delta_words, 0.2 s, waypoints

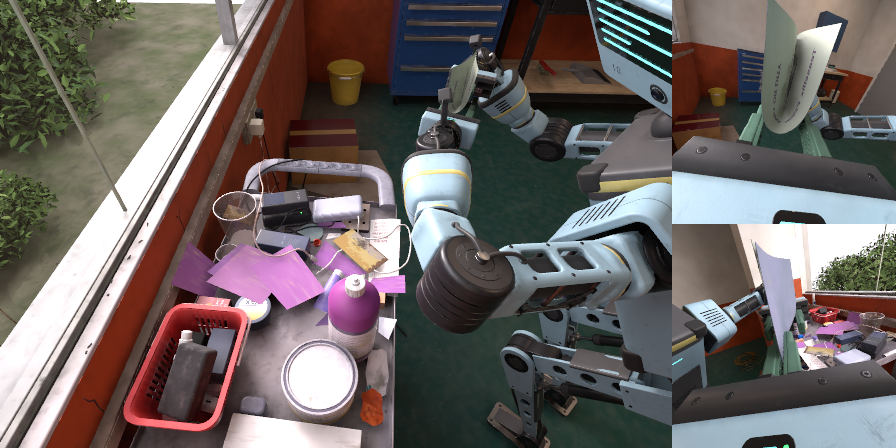R 298 415 826, -42 -2 -91, -91 -4 42, 2. L 276 418 780, 42 2 91, 90 4 -42, 44. Camera 1458, 0 71 70, 100 0 0

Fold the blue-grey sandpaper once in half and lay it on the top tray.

R right 0 tipaway 0 close 2 L right 0 close 40
